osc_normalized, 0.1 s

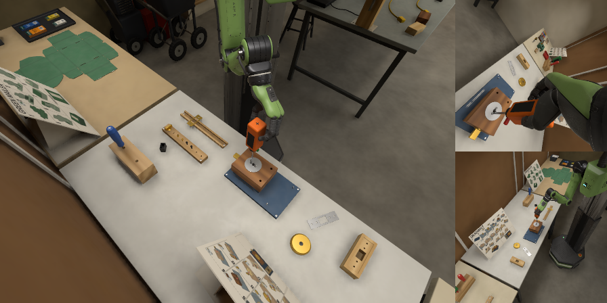R 478 -168 262, 18 -36 -91, 85 52 -4, 36, tips 15 19 124, 20 70 125, 3 70 125, -12 69 121. Base. Camera 867 -365 806, -53 13 -84, 24 97 1

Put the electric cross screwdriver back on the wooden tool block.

[-0.001, -0.002, -0.001, 0.000, 0.000, 0.000, 0.57, 0.000, 0.000, 0.000, 0.000, 0.000, 0.000, 0.000, 0.000, 0.000, 0.000, 0.000, 0.000, 0.000, 0.000, 0.000]
